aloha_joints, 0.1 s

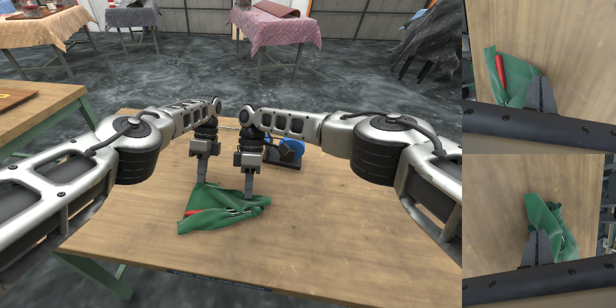R joints 80 1 -104 44 115 -96 -46, 446 -29 874, -53 2 -85, -85 4 53, 2. L joints 78 -7 -115 13 116 -105 -80, 495 108 873, -52 9 -85, 84 -15 -53, 2. Torso joints 440. Base. Camera 123 3 1319, 73 3 -68, 5 -100 0
[1.367, -0.124, -2.005, 0.234, 2.019, -1.829, -1.401, 0.02, 1.391, 0.019, -1.816, 0.764, 2.013, -1.669, -0.807, 0.01, 0.440, 0.000, 0.000, 0.000]

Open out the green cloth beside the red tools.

[1.365, -0.129, -2.006, 0.228, 2.018, -1.830, -1.403, 0.03, 1.391, 0.019, -1.815, 0.764, 2.014, -1.669, -0.807, 0.00, 0.440, 0.000, 0.000, 0.000]
